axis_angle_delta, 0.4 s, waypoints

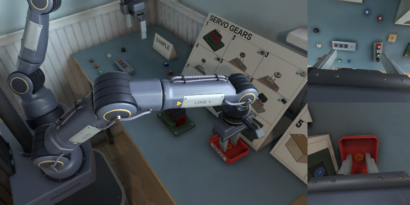R 531 -475 17, 0 -1 -100, -100 1 0, 33. L 512 47 208, 0 0 -100, 0 -100 0, 110. Base. Camera 128 -775 662, 33 64 -69, 85 -53 -8

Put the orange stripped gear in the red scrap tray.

right position: -0.1 0.0 1.8; rotation: -0.88 -0.46 -0.13 0.1
left position: 0.0 0.0 0.0; rotation: -0.38 -0.93 -0.02 0.1
